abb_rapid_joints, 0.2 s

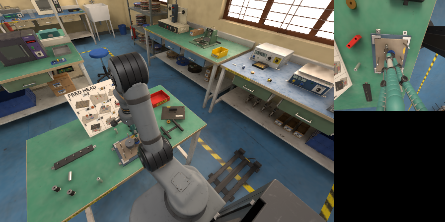R joints -8 12 16 132 -9 38 30, 481 6 98, 0 0 -100, -69 -72 0, 14. Torso joints 727. Base. Camera 5 122 762, 56 -40 -72, -58 -81 0
MoveAbsJ [-8.1,11.8,15.8,131.6,-9.3,38.0,29.9], vmax, fine, tool0;
g_MoveTo 13.8;
Set_torso [727.0];
Set_base [0.0,0.0,0.0];

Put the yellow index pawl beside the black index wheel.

MoveAbsJ [-7.8,15.6,18.8,130.3,-8.9,35.8,39.8], vmax, fine, tool0;
g_MoveTo 7.1;
Set_base [0.0,0.2,0.0];
